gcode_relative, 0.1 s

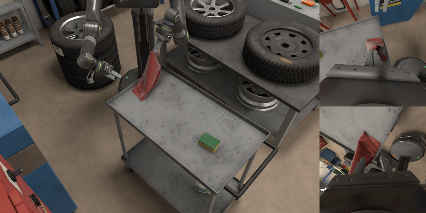R 648 -69 944, -25 60 -76, -35 -79 -51, 45. L 522 148 1033, 46 -43 -78, -82 -54 -20, 2. Camera 1772 280 2001, -65 -6 -76, -6 100 -3

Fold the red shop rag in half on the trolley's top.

T1 G91 G1 X-1.0 Y-1.9 Z1.1 A0.7 B3.1 C-2.1 S44.8
T2 G91 G1 X4.6 Y-0.1 Z12.4 A-1.3 B-0.3 C0.2 S3.9
